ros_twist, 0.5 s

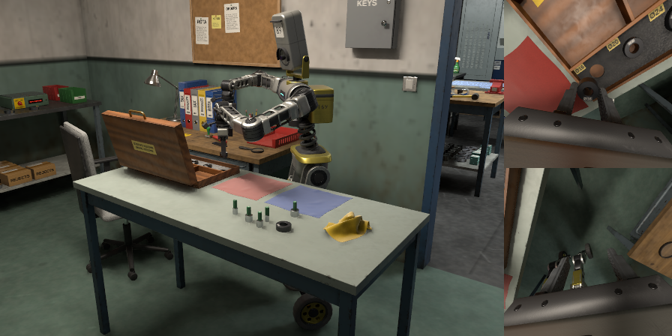R 358 -297 172, 1 1 -100, -9 -100 -1, 68. L 411 90 119, 0 1 -100, -9 -100 -1, 37. Base. Camera 518 2114 680, -11 -95 -30, -99 12 -1

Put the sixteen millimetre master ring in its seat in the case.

right_twist: {linear: {x: 0.000, y: 0.000, z: 0.000}, angular: {x: 0.00, y: 0.00, z: 0.00}}
right_gripper: {position: 0.068}
left_twist: {linear: {x: 0.008, y: -0.039, z: -0.046}, angular: {x: 0.01, y: 0.00, z: -0.07}}
left_gripper: {position: 0.001}
cmd_vel: {linear: {x: 0.000, y: 0.000}, angular: {z: 0.000}}
